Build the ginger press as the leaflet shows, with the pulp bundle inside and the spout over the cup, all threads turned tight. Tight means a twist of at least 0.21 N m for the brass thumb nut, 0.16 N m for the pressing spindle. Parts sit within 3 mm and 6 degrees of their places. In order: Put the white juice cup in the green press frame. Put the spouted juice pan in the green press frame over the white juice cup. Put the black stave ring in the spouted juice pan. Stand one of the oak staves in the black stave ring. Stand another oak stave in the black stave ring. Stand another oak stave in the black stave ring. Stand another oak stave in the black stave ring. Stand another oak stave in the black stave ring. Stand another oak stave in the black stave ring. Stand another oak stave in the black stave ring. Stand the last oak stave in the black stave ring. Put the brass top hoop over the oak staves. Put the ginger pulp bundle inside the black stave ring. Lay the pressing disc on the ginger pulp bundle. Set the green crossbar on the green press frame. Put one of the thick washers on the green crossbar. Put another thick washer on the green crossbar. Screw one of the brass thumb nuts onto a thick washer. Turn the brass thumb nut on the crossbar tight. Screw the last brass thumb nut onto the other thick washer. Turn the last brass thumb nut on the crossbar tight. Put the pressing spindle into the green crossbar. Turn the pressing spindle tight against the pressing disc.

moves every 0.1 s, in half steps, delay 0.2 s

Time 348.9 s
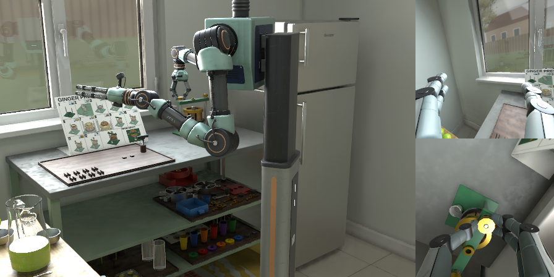C515 R461606875500600500412500547020t500482645i512519646m488519646e514558816 L391567685409492540538518591126t500575645i512426647m488426647e510601627

R500496497500620500500
R500496497500620500500
R500496497500622500500
R500496497500620500500
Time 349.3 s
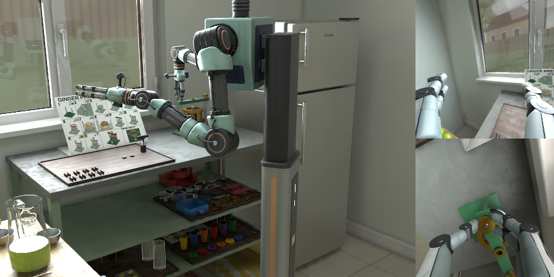C515 R461606875500600500467500595020t500482645i512519646m488519647e514558816 L391567685409492540538518591126t500575645i512426647m488426647e510601627

R501496498500620500500
R501496498500622500500
R501496498500624500500
R501496498500622500500
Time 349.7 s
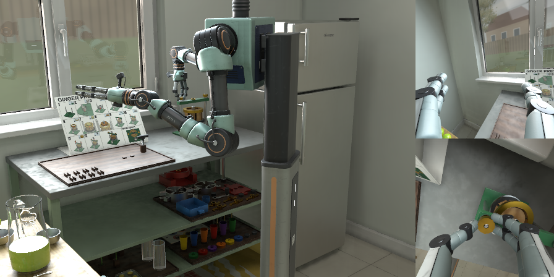C515 R460606875500600499558500581020t500482645i512519646m488519647e513557816 L391567685409492540538518591126t500575645i512426647m488426647e510601627

R503496500500620500500
R504496498500620500500
R504496498501622498500
R504496498501600498500t500508497i500495498m500493498
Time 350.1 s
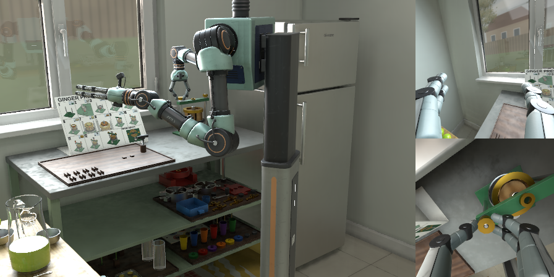C515 R460606875500600499600500509020t500482645i512519646m488519647e513556816 L391567685409492540538518591126t500575645i512426647m488426647e510601627

R503496497500556500500t500501500i500499500m500499500
Rt500499500i500501500m500501500
Rt500498500i500503500m500503500
Rt500497500i500504500m500504500
